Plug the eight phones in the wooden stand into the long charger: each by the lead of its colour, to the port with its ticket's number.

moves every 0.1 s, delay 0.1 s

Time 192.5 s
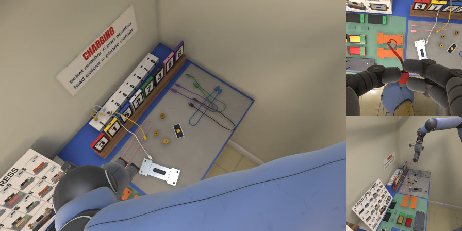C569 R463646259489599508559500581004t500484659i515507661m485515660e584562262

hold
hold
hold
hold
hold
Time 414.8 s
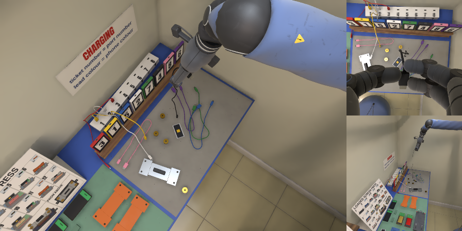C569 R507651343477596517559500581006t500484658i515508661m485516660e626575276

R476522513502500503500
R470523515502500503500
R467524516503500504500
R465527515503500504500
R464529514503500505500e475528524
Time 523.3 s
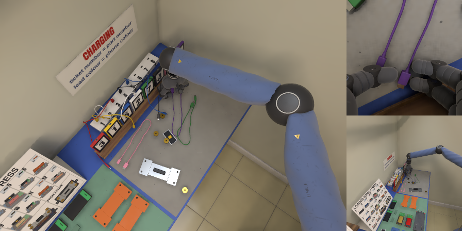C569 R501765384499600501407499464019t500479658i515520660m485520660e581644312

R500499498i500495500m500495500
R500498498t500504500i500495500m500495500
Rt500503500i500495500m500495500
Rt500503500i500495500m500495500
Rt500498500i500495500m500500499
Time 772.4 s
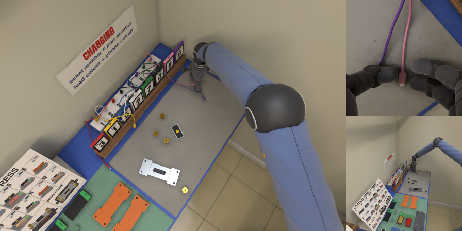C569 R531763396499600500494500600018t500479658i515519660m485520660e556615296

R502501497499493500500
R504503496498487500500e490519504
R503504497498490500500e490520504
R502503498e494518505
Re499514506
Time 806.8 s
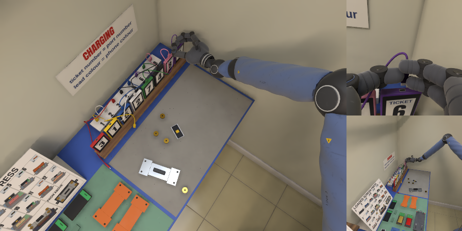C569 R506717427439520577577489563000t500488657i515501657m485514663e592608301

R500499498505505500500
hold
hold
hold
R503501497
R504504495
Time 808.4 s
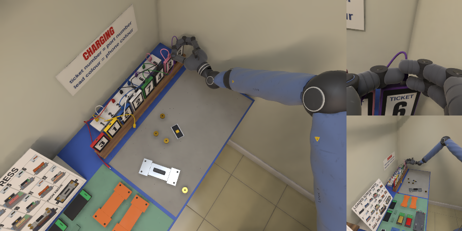C569 R507720426442507581581490558000t500488657i515501657m485514663e590616304

R502507498
R501508499
R500509498
hold
hold
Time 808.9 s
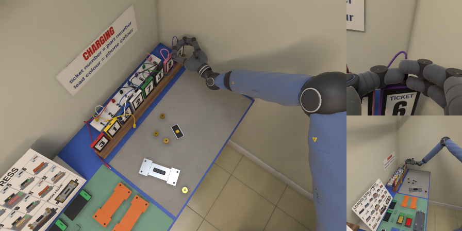C569 R508721426442506581581490558000t500489657i515501657m485515663e590617305

hold
hold
R501507498
R501506498
R501502498
R501499498
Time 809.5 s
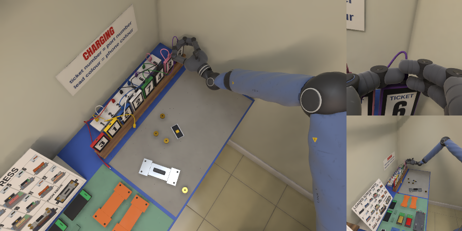C569 R508721426442506581581490558000t500489657i515501657m485515663e590617304

R502495497499500500500
R503490495498500499500
R506487492496500497500
R510485490494499495500
R515487487492497493500
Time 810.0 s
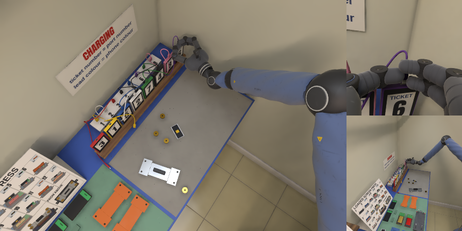C569 R509718424442512581580489559000t500489657i515501657m485514663e592608300

R518491485490496492500
R519493484490495492500e506477487
R519494485490494492500
R515495489492495493500
R510495493494497495500
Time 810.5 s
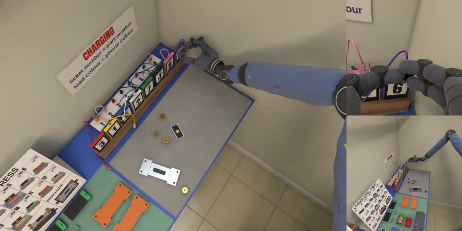C569 R518715416439533572573489567000t500489657i515501657m485514663e595593292

R505498496
hold
hold
hold
R504502493497499497500
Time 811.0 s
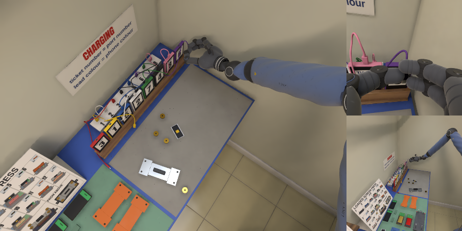C569 R520715415439537570572490569000t500489657i515501657m485514663e595592291

R508507487493498493500
R514513479487497488500
R519520471482496483500
R522524468480495480500
R523530466479494478500
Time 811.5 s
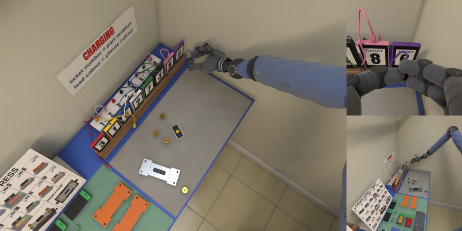C569 R526723404446562556566491574000t500489657i515501657m485514663e588584284

R522533467479493477500
R520536468479493476500
R518538469480492477500
R518538470481492478500
R517534474484493480500
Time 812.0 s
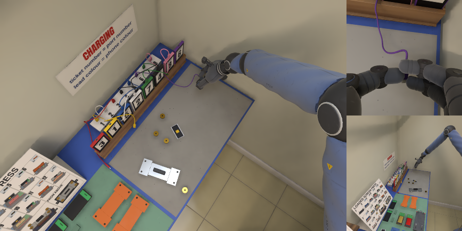C569 R538743386473594522553496585000t500489657i515501657m485514663e571587283

R516531476487494483500
R514528480490495486500t500505498i500498499m500496499
R511526485492496489500
R507520491495498493500t500505498i500498499
R504515495498499496500t500506498
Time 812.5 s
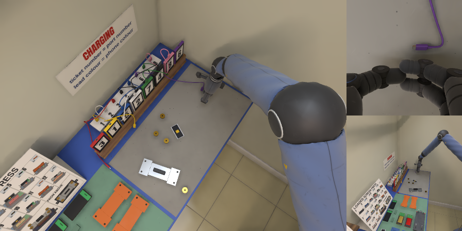C569 R545760376497600501544500590000t500491656i515502658m485504658e558598286

R502509498m500497499
R501505499t500505497
Ri500498499m500497499
Rt500504498
hold
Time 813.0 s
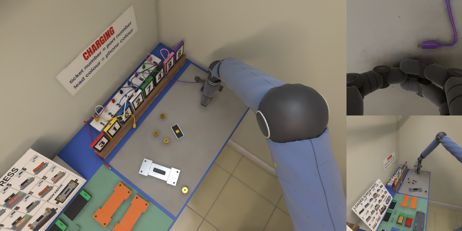C569 R545764375499600500544500590000t500492657i515504658m485504659e556600287

hold
Ri500498499m500498499
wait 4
Rt500501498i500500499m500500499
Rt500494500i500507501m500507501
Rt500488501i500511501m500511501
Rt500488502i500512502m500512502
Ri500510501m500509501
hold
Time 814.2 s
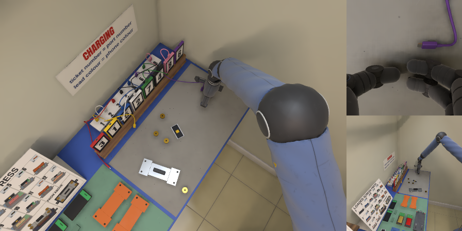C569 R545764375499600500544500590014t500480659i515516660m485517660e556600287

hold
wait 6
R501497500
hold
R500497499
hold
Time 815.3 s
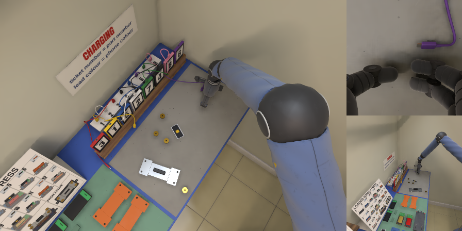C569 R545763375499600500544500590018t500479659i515519660m485519660e556600287

R501498499
Rt500499500i500501500m500501500
R501495499500502500500
R501490499500505500500m500501500
R500484501500511501500
R500481504500519501500
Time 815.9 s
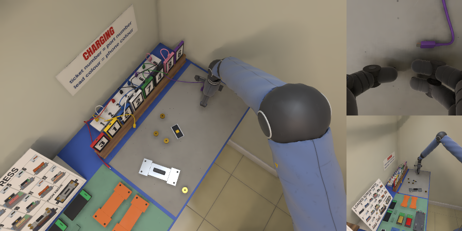C569 R545761375499600500549500587019t500478659i515520660m485520660e558597286

R498485509500529502500
R496491514500538503500
R495497518499543504500
R494499519499545504500
R495499519499545504500
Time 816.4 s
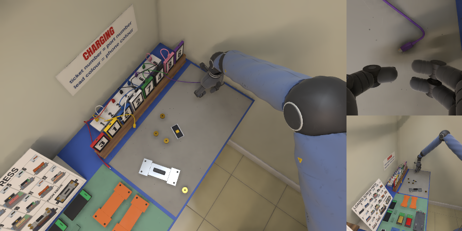C569 R543756383494600501591505540019t500478659i515520660m485520660e574598292

R495499518499544504500
R496502515499540504500
R496506511498533503500
R498508506499523502500
R500506502500512501500
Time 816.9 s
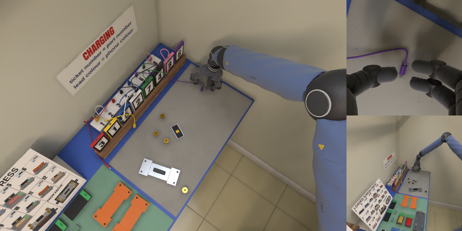C569 R540759391490599503595511470019t500478659i515520660m485520660e586605298

R501503499500505500500
R501500499
hold
hold
R501500499
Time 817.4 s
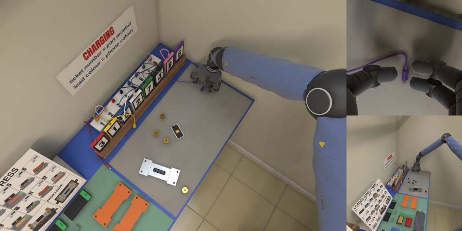C569 R540760391490599504592511463019t500478659i515520660m485520660e586606299

R501501499500499501500
R500504498500498501500
R500505498501497501500
R501506498501497501500
R502506498
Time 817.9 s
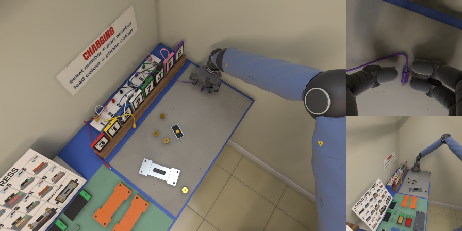C569 R540763391488599504593512467019t500478659i515520660m485520660e586607299

R501505498500498501500
R501502499
R501500499
Rm500501500
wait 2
Rt500505500i500496501m500496501
hold
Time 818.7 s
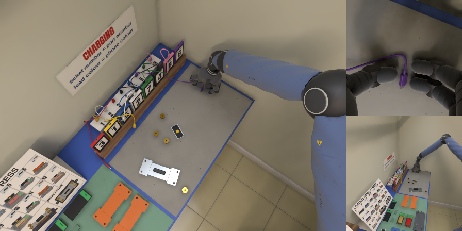C569 R540765391487599504594513468019t500478659i515520660m485520660e586608300

Rt500505500i500496501m500495501
Rt500504500i500495500m500495500
Rt500503500i500495500m500495500
Rt500504500i500495500m500495500
Rt500498500i500495500m500500499
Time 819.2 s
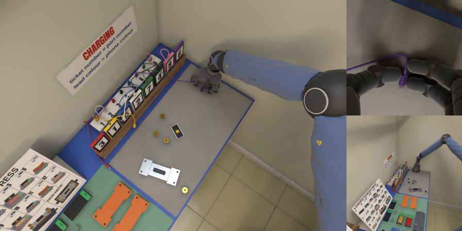C569 R540765391487599504594513468006t500484659i515513660m485513660e586608300

Ri500495500
Ri500494499m500501499
Rt500500499i500494499
Ri500495500
Rt500503499i500500499m500499500
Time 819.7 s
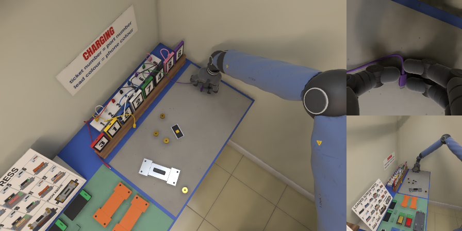C569 R540765391487599504594513468005t500482659i515506660m485514659e586609300

Rt500505498i500499498m500498499
hold
Ri500498499
Rt500502499i500499499m500498500
hold
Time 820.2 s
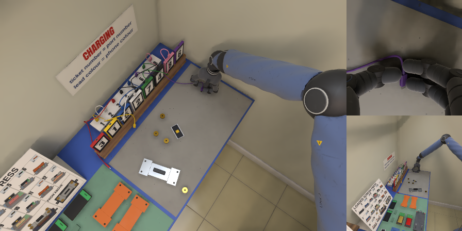C569 R540765391487599504594513468003t500485658i515507660m485513659e587608300

Rt500502499i500498499
Rt500503499
R500498499
R501495499
R501492499500499499500i500497499m500498499
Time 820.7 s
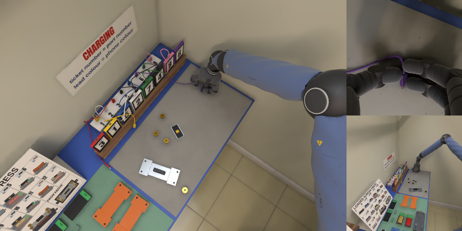C569 R540765391487599504594513468002t500486657i515507660m485513660e587608300

R502488497501494498500m500497499
R503485494501487496500t500501500i500498499m500498499
R506483491501478494500
R507484487501468493500
R507487483500460494500m500498499
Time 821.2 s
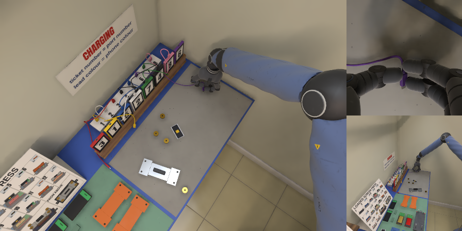C569 R542759388493600503600507493001t500486657i515506660m485513660e577601294

R508490480500455496500t500502500i500498499
R509493479500452498500i500497499m500497499e473495489
R508495479500451498500t500503499i500497498e474497490
R506496481499451499500i500496498m500496498e472501491
R503497484499452500500t500504499e471505492
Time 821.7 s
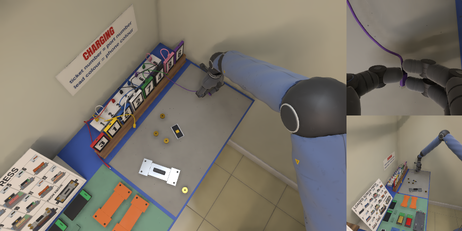C569 R545755377499600501570500571001t500486658i515506661m485513661e561594285

R502498488500459500500m500496498e476508495
R501499491500470500500
R502499495500483500500i500495497
R502498498m500495497
R501498499499499501500i500496498m500496498
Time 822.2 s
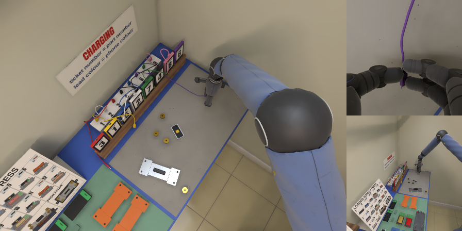C569 R546755373500600501521499598000t500487658i515506661m485513661e553594282

Rt500502499i500497498
Rt500501499m500497498
R501498499
hold
hold
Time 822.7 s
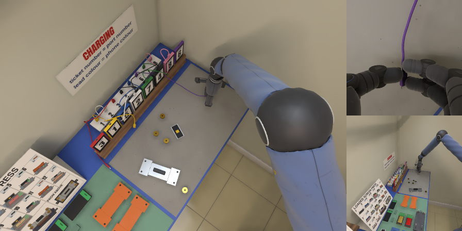C569 R545755373499600500521501598001t500486658i515506661m485513661e553595282

R501500499502500499500
R502504499506501498500
R502508498510502498500
R502512498514502497500
R502513498514502497500t500503499
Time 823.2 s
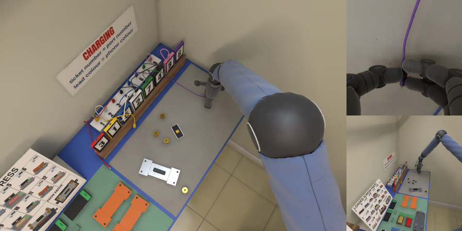C569 R546759373502599513523487596001t500486658i515506661m485513661e546594278

R502512498511501498500i500496498m500496498
R502509498507501499500
R501505499
R501501499t500502500i500497499m500497499
hold
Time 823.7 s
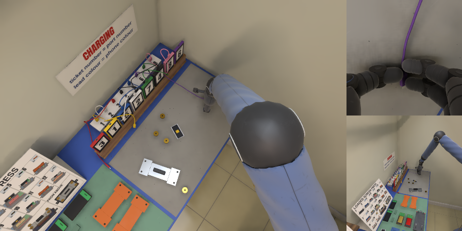C569 R546764373505597524524476594000t500486658i515506661m485513661e541596276

hold
Rt500502499i500497498
hold
hold
Rt500501499i500499498m500498498
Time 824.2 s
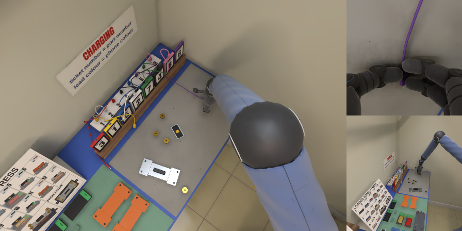C569 R546764373505597524524476594000t500486658i515506661m485513661e541596276

Rt500497500i500506499m500502499
Rt500493500i500512499m500506499
Rt500492500i500513499m500508499
Rm500506500
hold
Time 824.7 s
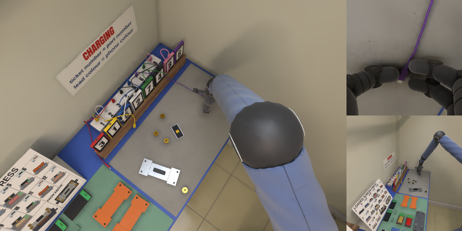C569 R546764373505597524524476594018t500479658i515519660m485519660e541596276

hold
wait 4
R501496499
R501494500492502502500e505511511
R501491502479506506500e516522525
R503492503479506506500e519525529
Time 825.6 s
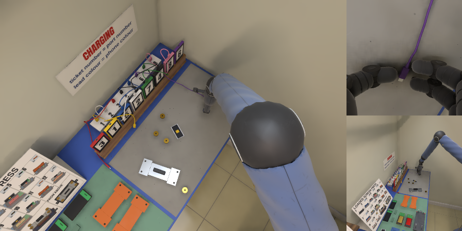C569 R546762373503599515527484595020t500478658i515520660m485520660e543598279

R504496502488502503500e513518519
hold
hold
hold
hold
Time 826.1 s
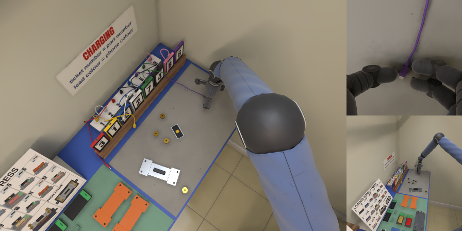C569 R546761373500600500531500595020t500478658i515520660m485520660e546601283

hold
R502499500
hold
hold
R501499499500501501500t500502500m500499500
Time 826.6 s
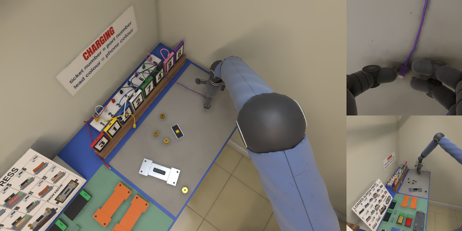C569 R547761373499600500531500595020t500478658i515520660m485520660e546601283

R500500501498504502500t500503500i500499500
R499500502495508502500t500504499i500498499m500498499
R498502503493511503500t500501500i500499500m500499500
R497504503493512503500t500501499i500499499m500498499
R498506502495508502500t500499501i500499501m500500501
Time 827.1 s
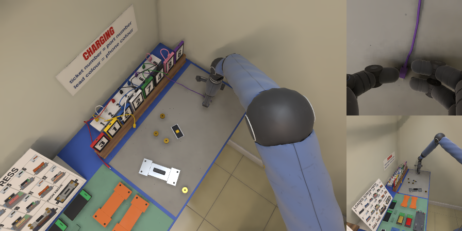C569 R546763374495600493542509590015t500481658i515519659m485519660e556604289

R499505500498504501500
R500503499499502501500
R501502498
hold
hold
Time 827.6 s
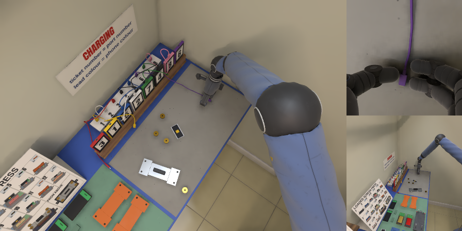C569 R545765375493599489548513587016t500480659i515518660m485518660e558606291

R502501499t500505500i500495500m500495500
R503501498
Ri500495500m500495500
Rt500504500i500496501m500496501
Ri500496501m500496501
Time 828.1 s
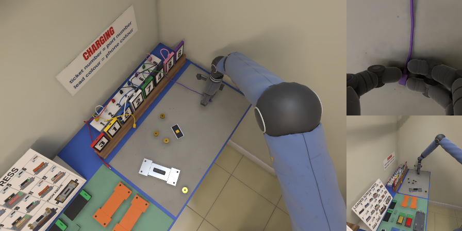C569 R545765374493599489548513587006t500485659i515513660m485513659e558606291

Rt500498500i500495501m500501501
Ri500495500m500501500
Ri500494499
Ri500494499
Rt500502499i500499499
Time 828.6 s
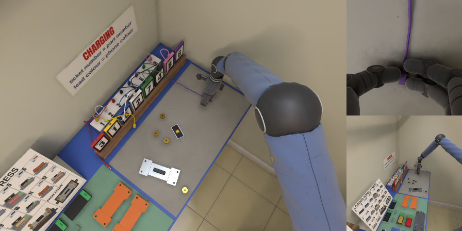C569 R545765374493599489548513587004t500483659i515507660m485513659e558606291

Rt500504499i500499499m500498500
R501499499t500505498i500499498
R501497499
R501495499
R501495499m500497499
